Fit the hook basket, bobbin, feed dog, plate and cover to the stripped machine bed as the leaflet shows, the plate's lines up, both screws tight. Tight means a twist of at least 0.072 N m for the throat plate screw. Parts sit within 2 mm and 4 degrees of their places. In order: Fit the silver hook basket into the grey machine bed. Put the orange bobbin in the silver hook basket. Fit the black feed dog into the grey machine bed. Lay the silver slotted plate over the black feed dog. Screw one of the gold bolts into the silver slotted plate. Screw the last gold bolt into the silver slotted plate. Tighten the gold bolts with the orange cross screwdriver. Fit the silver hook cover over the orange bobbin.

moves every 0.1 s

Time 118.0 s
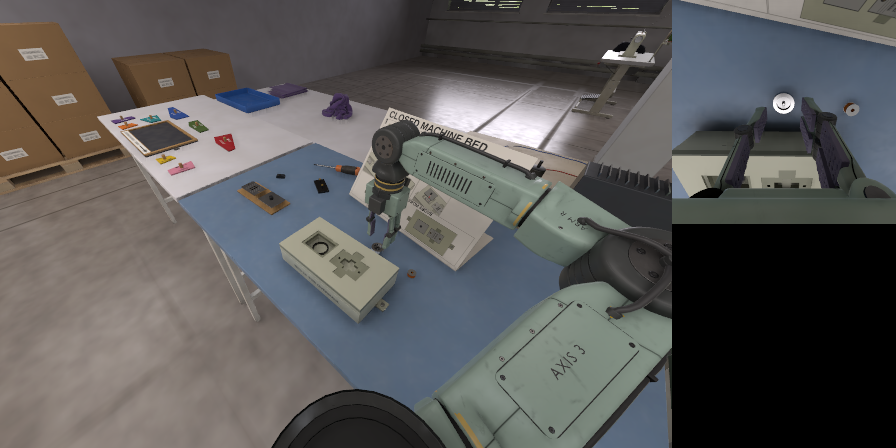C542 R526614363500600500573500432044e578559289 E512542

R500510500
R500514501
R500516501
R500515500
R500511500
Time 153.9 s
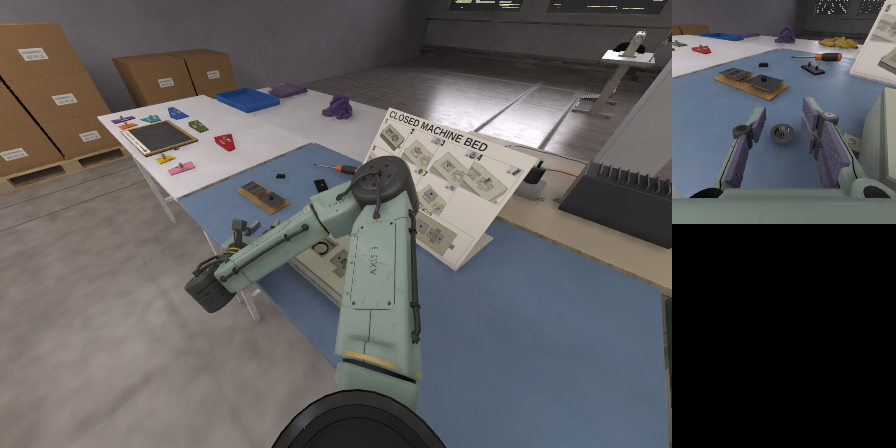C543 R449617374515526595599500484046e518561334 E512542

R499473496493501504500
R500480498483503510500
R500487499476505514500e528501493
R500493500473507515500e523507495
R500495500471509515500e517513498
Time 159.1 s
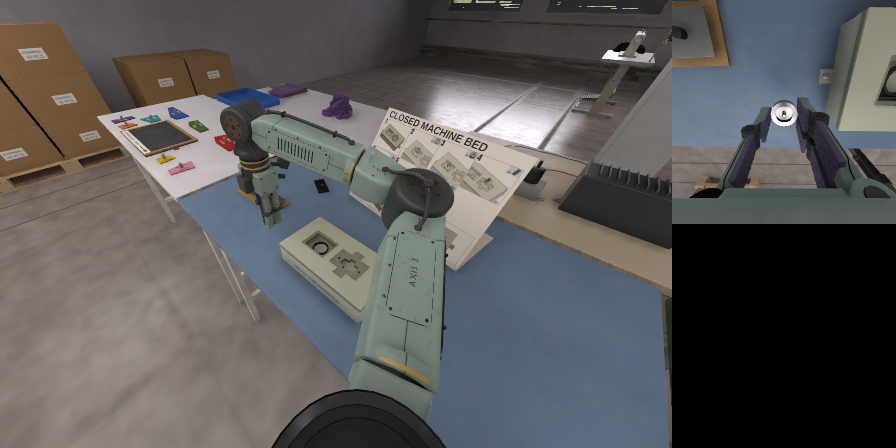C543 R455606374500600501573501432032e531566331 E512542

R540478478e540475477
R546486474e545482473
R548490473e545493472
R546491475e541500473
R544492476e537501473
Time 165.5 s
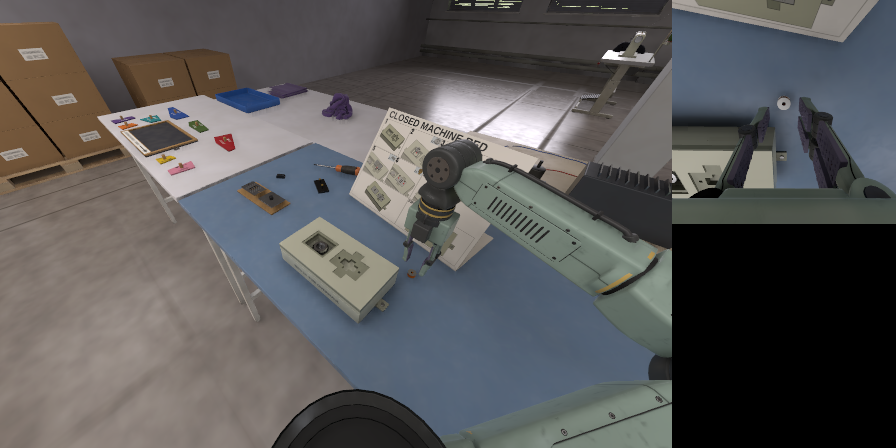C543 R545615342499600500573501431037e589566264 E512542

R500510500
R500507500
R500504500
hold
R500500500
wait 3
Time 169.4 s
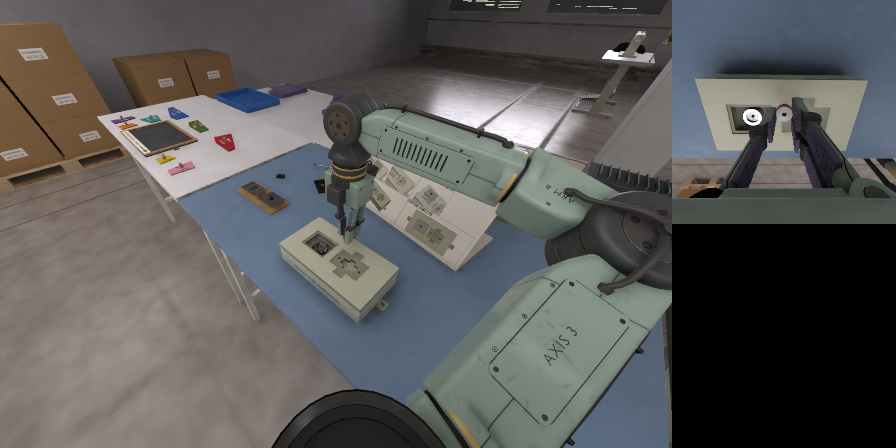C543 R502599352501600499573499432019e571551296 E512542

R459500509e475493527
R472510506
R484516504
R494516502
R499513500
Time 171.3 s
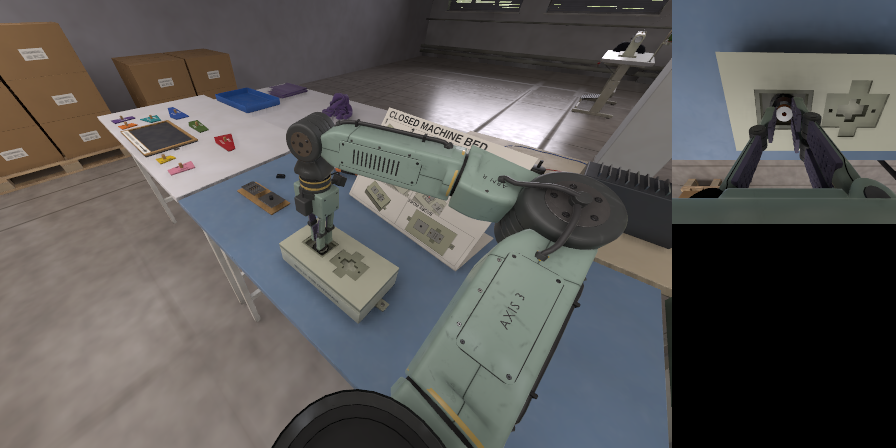C543 R488608355501600500573499432019e563553306 E512542

R500506500e500500500
R500505500e500501500
R500505500
R500504500
R500503500
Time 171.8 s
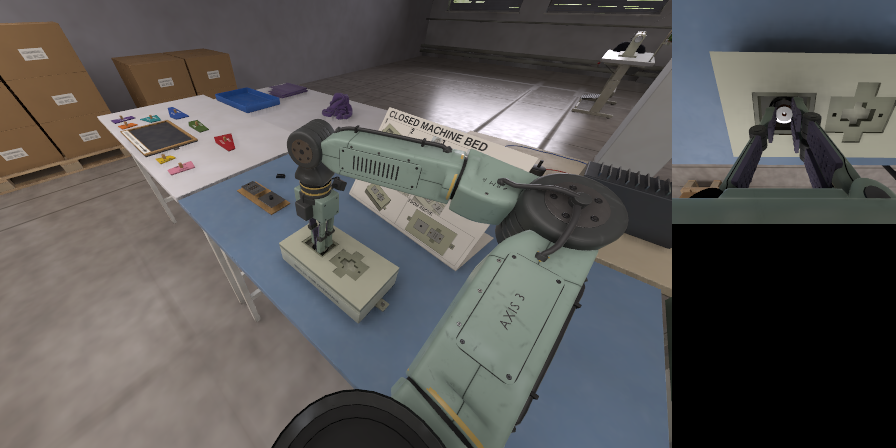C543 R488611355501600500573500432019e564553306 E512542

R500503500
hold
hold
hold
R500500500500500500514
R500500500500500500508
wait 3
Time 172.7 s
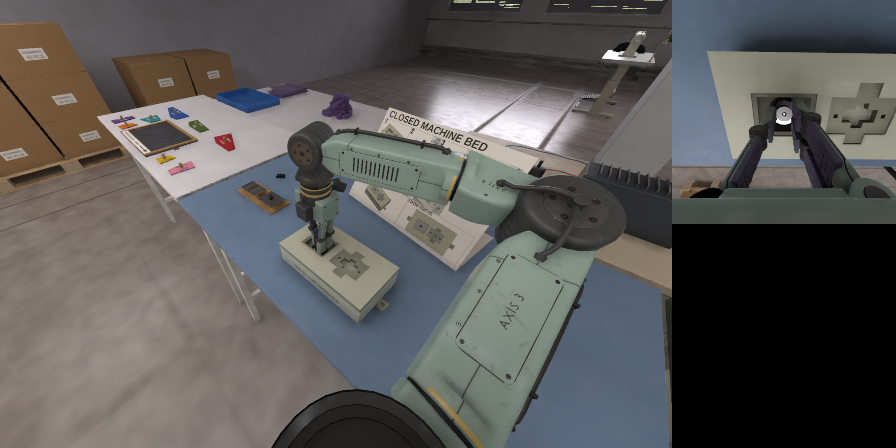C543 R488612355501600500573500432019e564554306 E512542

hold
hold
hold
R500497500
R500491500
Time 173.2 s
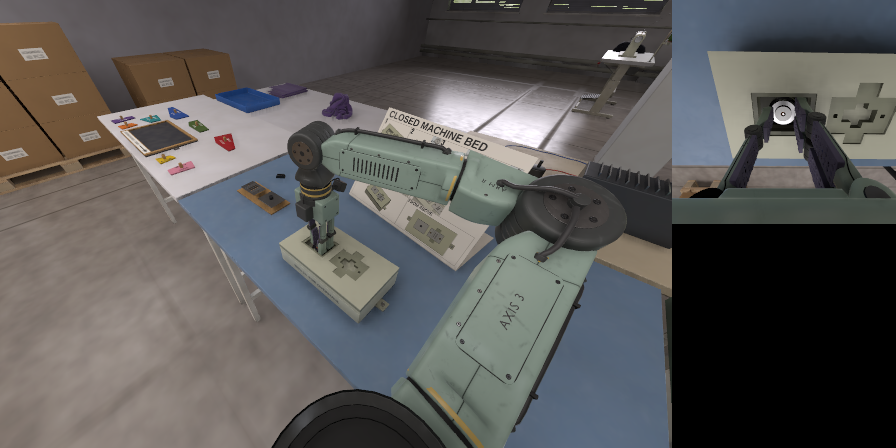C543 R488611355501600500573500432027e564554306 E512542

R500482500500501500500
R500473500501502500500e498485495
R499470501507506501500e503491493
R498473502515513503500e511500488
R499483503520519506500
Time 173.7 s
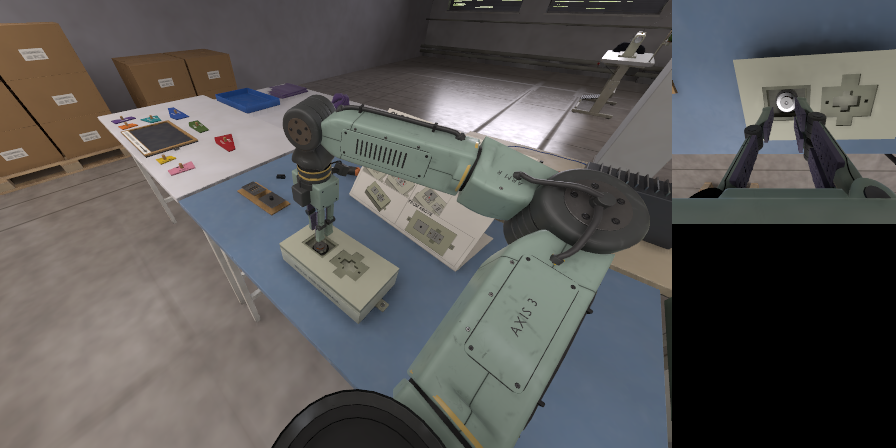C542 R488599355499599511566509425027e565551303 E512542

R498492503523522509500
R498497503523522510500e520515483
R498499503522520512500
R498500503520517512500
R498499502517514511500
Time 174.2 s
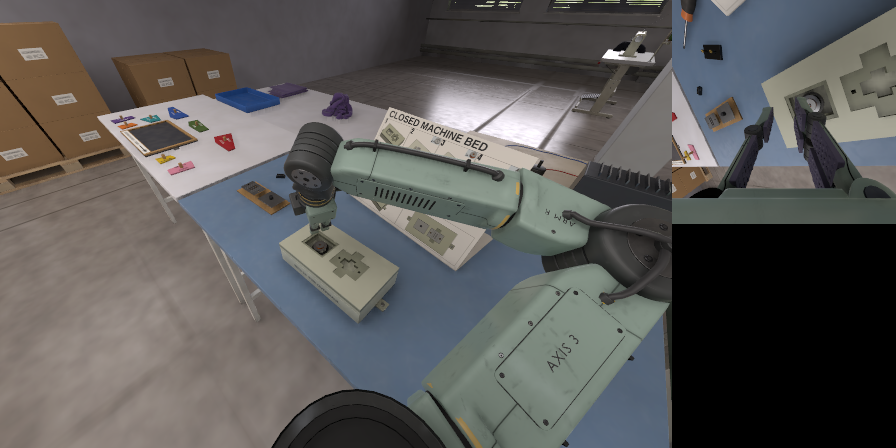C543 R487596357493586551530550419027e574555293 E512542

R498499501512510509500
R499500501509507507500
R499500501506504504500
R500500501502502502500
R500500500
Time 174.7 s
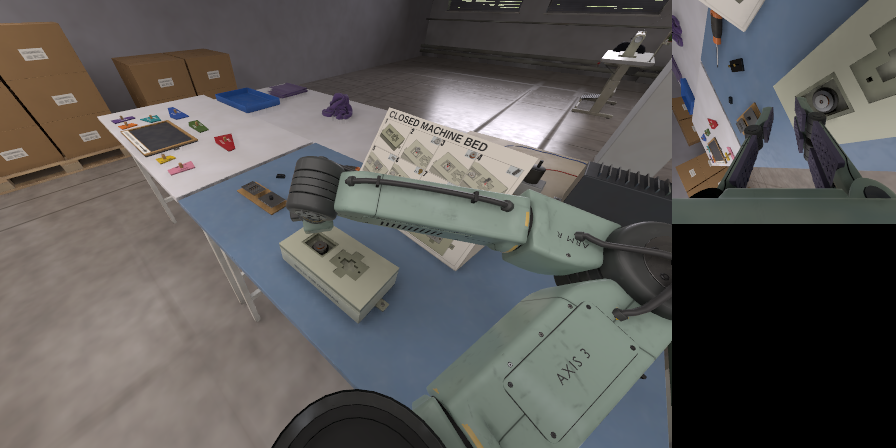C542 R486596358491576564514565425027e577558291 E512542

hold
hold
hold
B500502499
B500504498
B501506497
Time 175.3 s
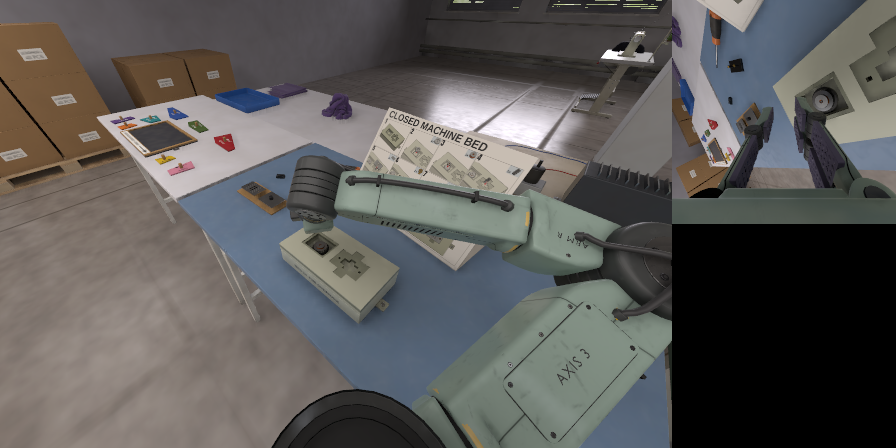C542 R486596357491577564514564425027e577558291 E512542

B501508496
B501510494
B501512493
B501514493
B502516492
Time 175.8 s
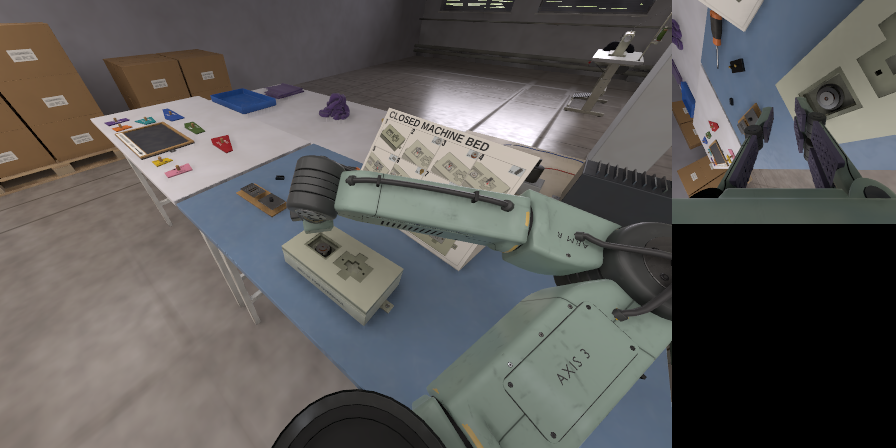C542 R486596357491577564514564425027e577558291 E512542

B502518490
B502520489
B502522488
B503523488
B503525487
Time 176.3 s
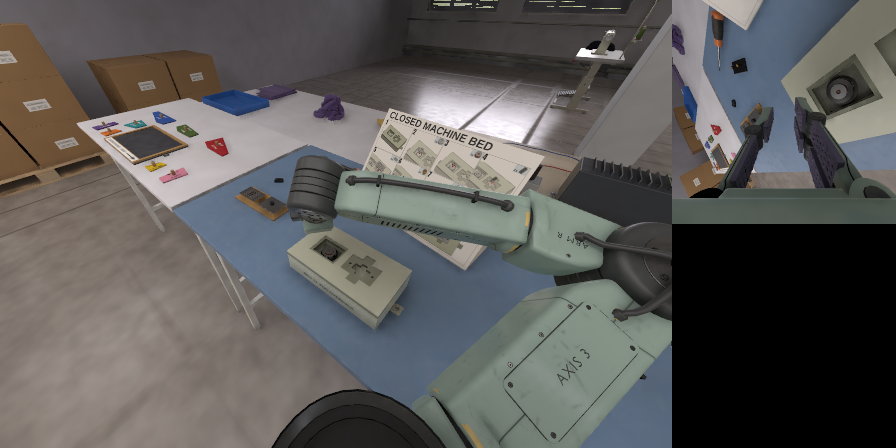C542 R486596358491577564514564425027e576558291 E512542

B503527486
B503529484
B503530484
B503532483
B503532482
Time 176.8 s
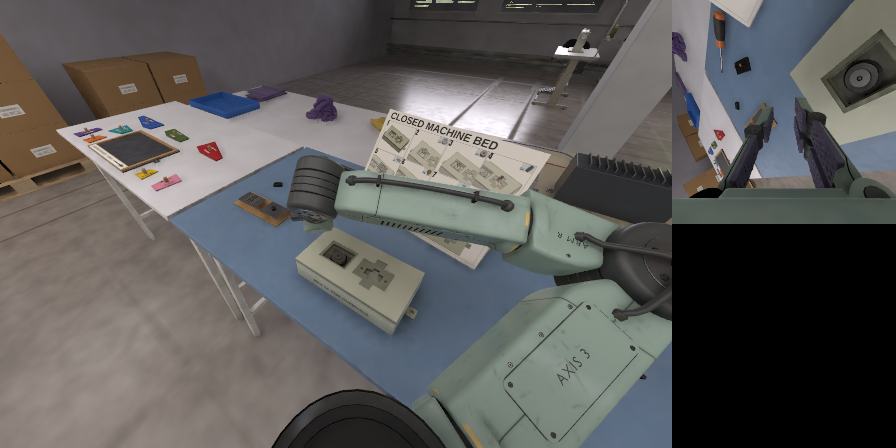C543 R486596357491577564514564425027e577558291 E512542

B504534481
B504536481
B504538480
B504539479
B505540479
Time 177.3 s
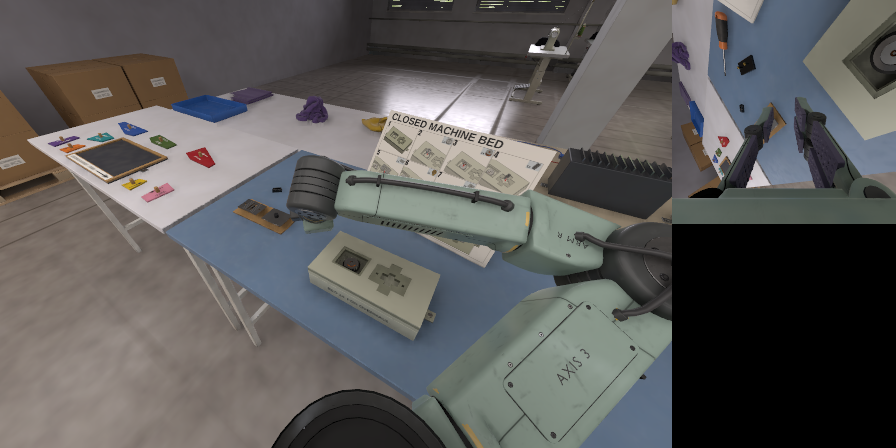C542 R486596358491577564514564425027e577558291 E512542

B505541478
B505542478
B505543477
B505542477
B505544476
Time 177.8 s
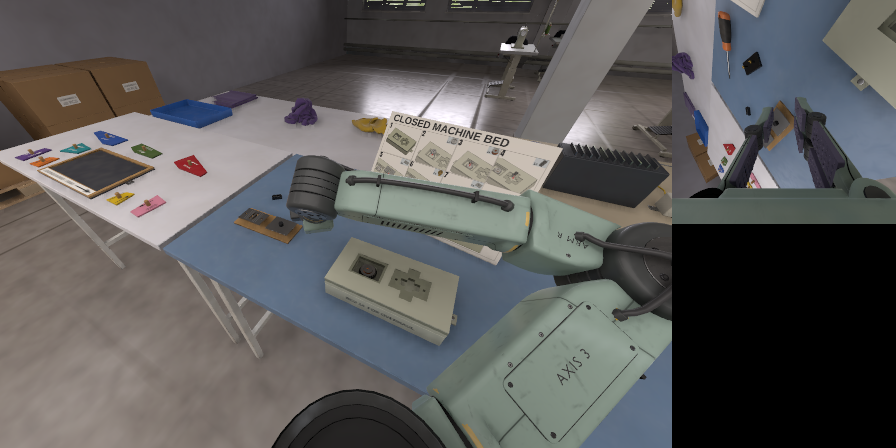C542 R486596357491577564514564425027e577558291 E512542

B505545476
B505545476
B505546475
B506547475
B506547475
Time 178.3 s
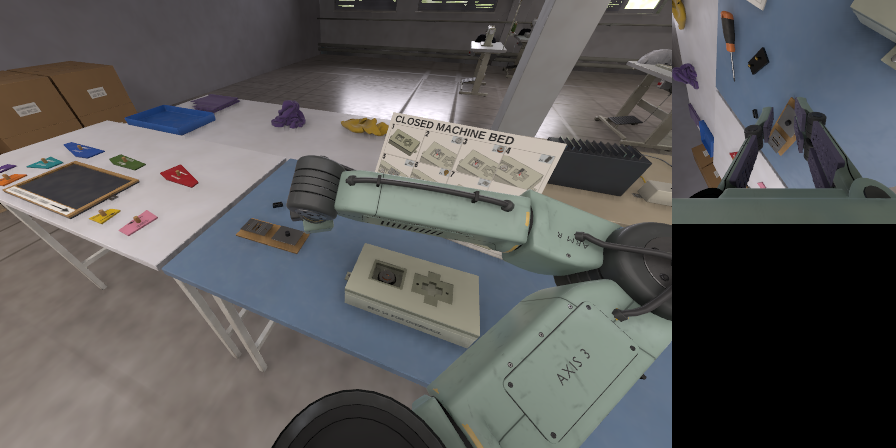C542 R486596358491577564514564425027e577558291 E512542

B505547475
B505546475
B506547474
B506547474
B505547475
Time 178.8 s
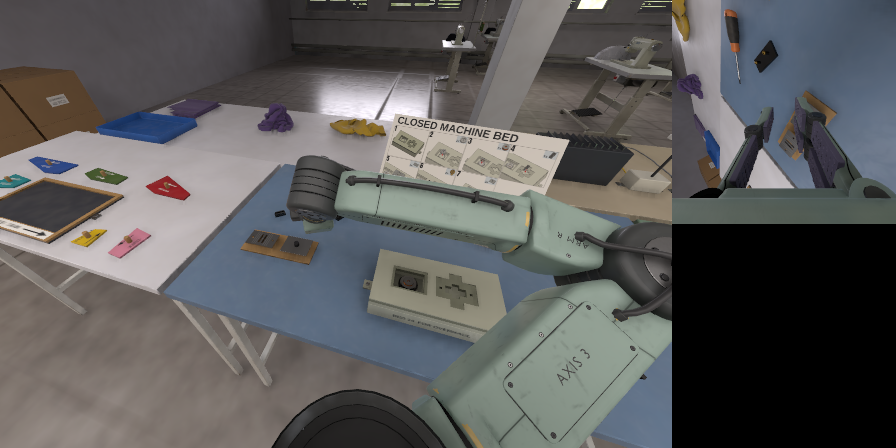C543 R486596357491577564514564425027e577558290 E512542

B505547475
B505548474
B506547475
B506546475
B505545476
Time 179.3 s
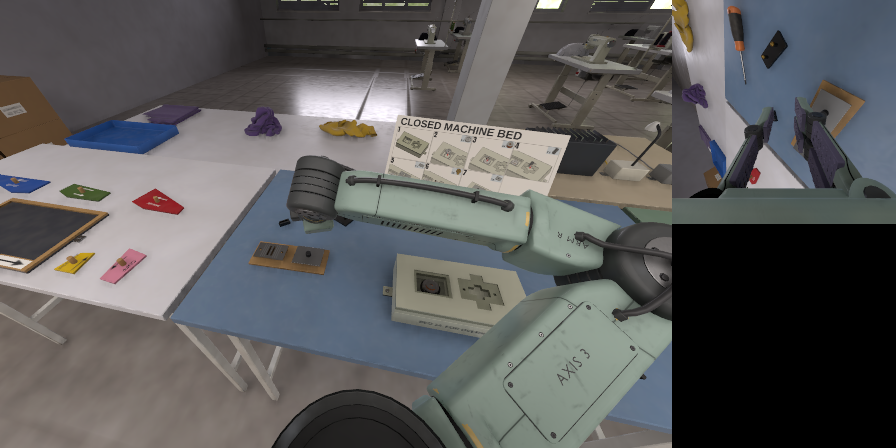C543 R486596357491577564514564425027e577558291 E512542

B505544476
B505543477
B505543477
B505542478
B505541478
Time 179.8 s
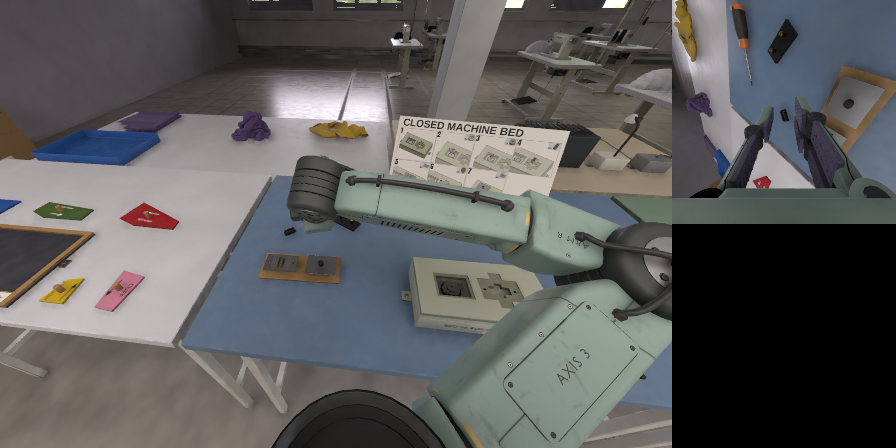C542 R486596358491577564514564425027e577558291 E512542

B504539479
B504539478
B504538480
B504538480
B504536481
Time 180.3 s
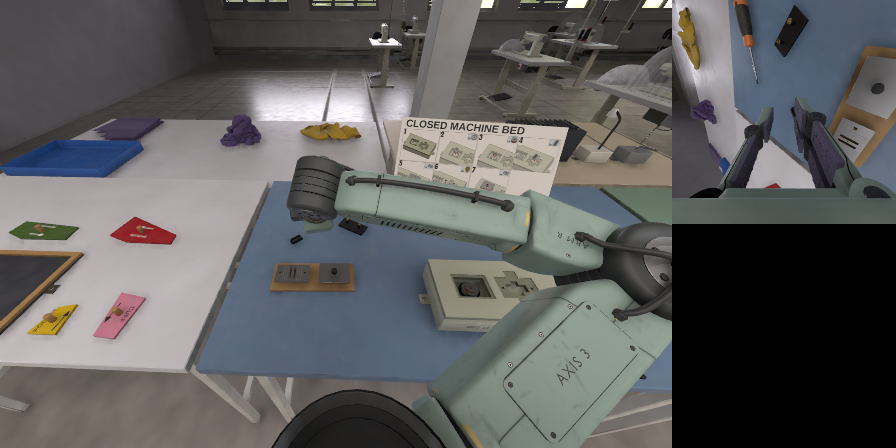C542 R486596357491577564514564425027e577558291 E512542

B504533482
B504532483
B503530484
B503529484
B503528485
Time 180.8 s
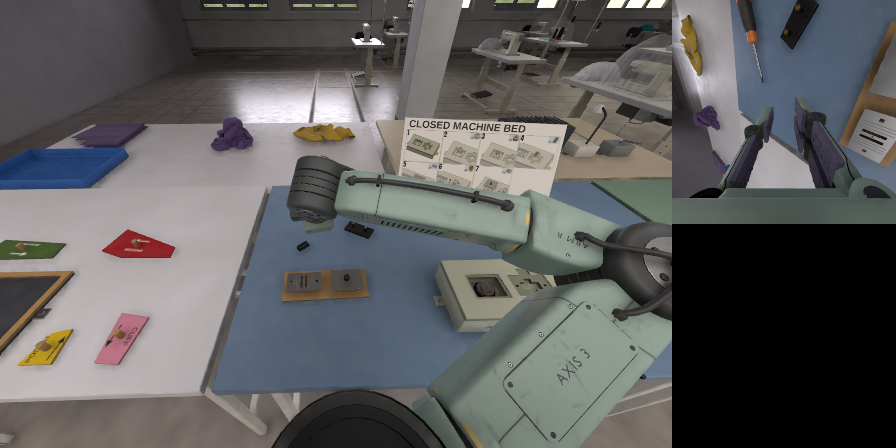C542 R486596357491577564514564425027e577558291 E512542

B503526486
B502524487
B502522488
B502521489
B502519490
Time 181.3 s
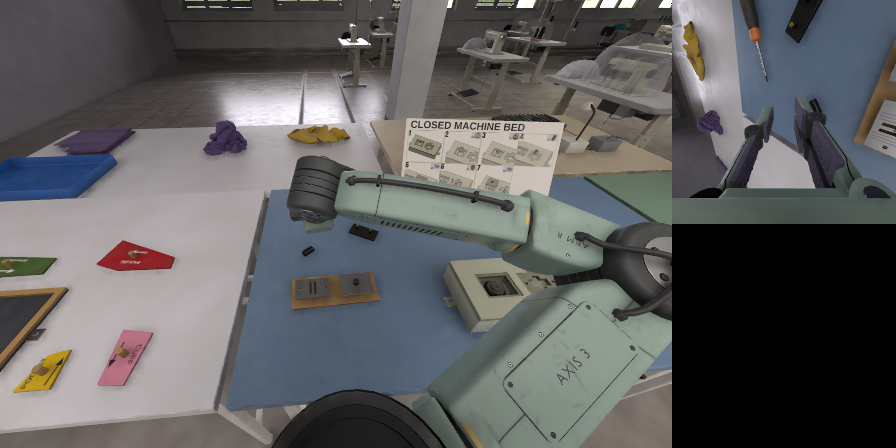C542 R486596358491577564514564425027e577558291 E512542

B502517491
B502515492
B501512493
B501511494
B501509495
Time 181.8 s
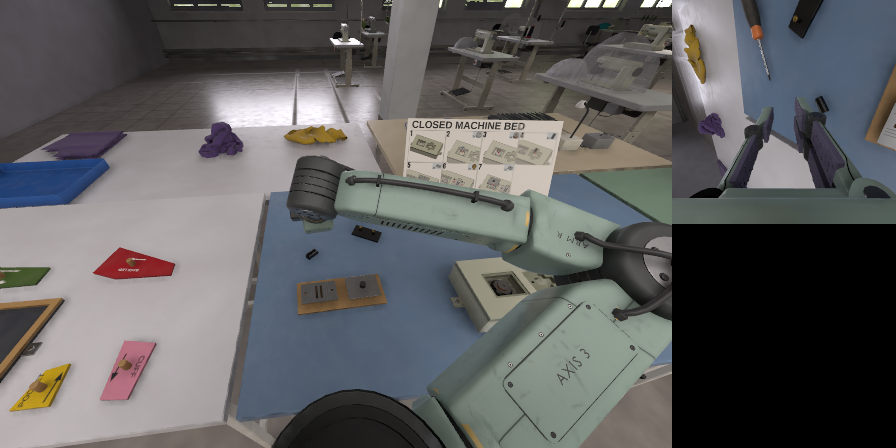C542 R486596357491577564514564425027e577558291 E512542

B501507497
B500505498
hold
hold
hold
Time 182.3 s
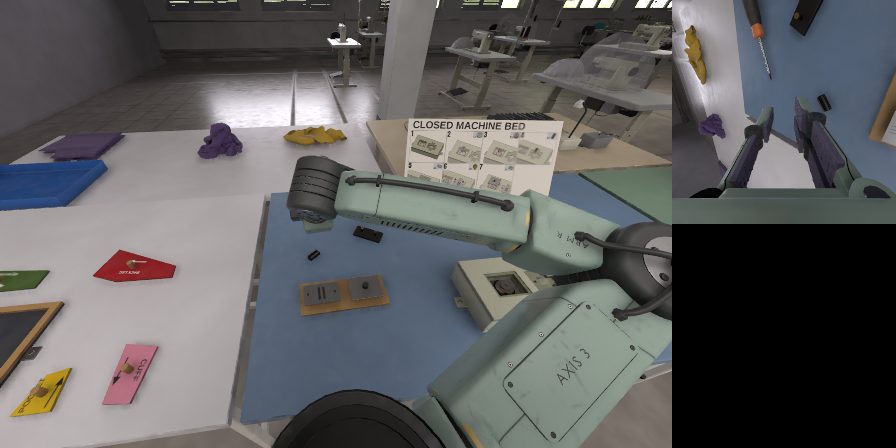C542 R486596358491577564514564425027e577558291 E512542

E499500
E486505
E459514
E430523
E411529
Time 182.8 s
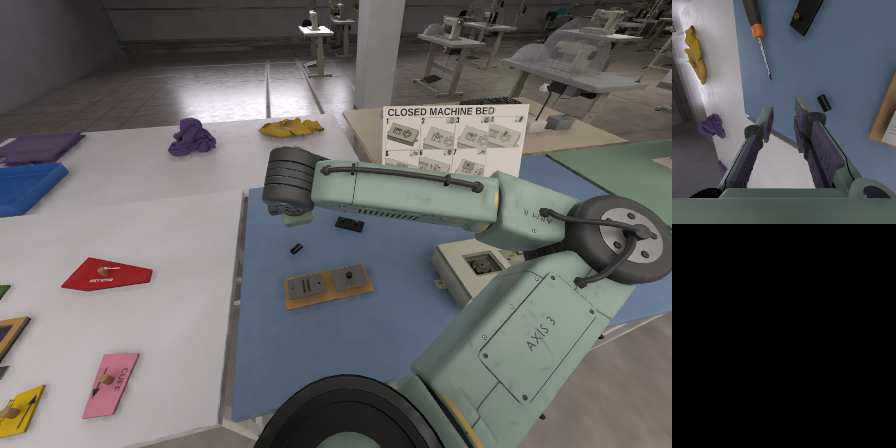C545 R469595355483577562524564427027e568557301 E504545

E415528
E439520
hold
hold
hold
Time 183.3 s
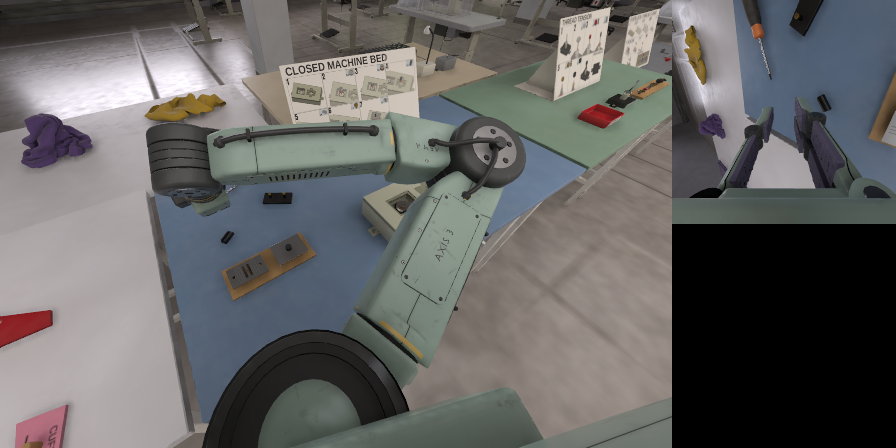C551 R433593342465577554545564438027e544555320 E487551

hold
hold
hold
R500501500499498498500
R499502499497497495500
R499504499496494492500
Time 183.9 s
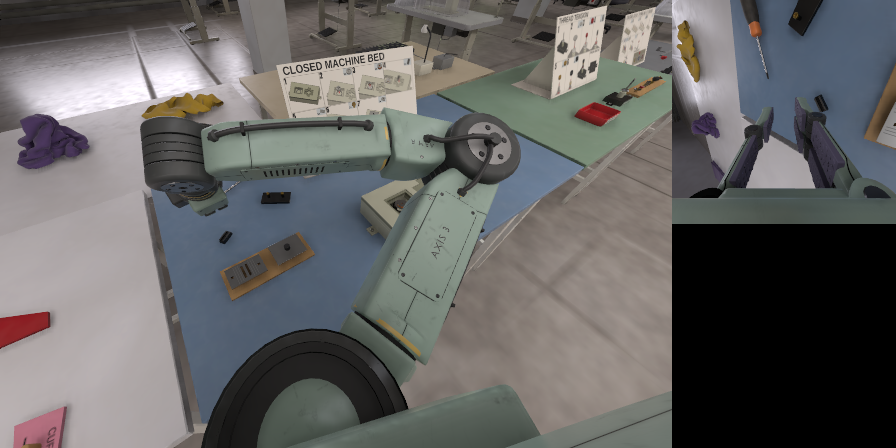C551 R432594341467580551550560438027e542554320 E487551

R498506499494492489500
R498507499492489487500
R498508499490487485500
R497509499488485484500
R497509498487483483500
